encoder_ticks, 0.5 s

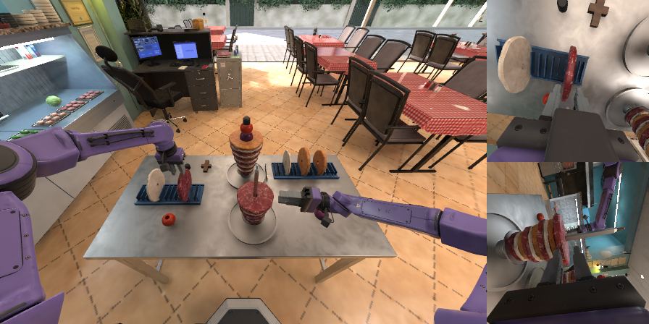R joints 98 64 45 104 44 -62 -32, 464 -142 207, 13 99 0, 0 0 100, 23. L joints 122 34 36 80 -38 -72 47, 602 282 195, 8 0 -100, 1 -100 0, 29. Torso joints 779. Base. Head 0 45. Camera 132 0 718, 71 0 -70, 0 -100 0
3163,2778,2563,3232,2552,1337,1688,23,3441,2437,2463,2964,1621,1234,2582,29,779,0,0,2048,2049,2557

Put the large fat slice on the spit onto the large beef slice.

3181,2807,2549,3228,2534,1308,1720,23,3441,2437,2463,2964,1621,1234,2582,29,779,0,0,2048,2050,2557
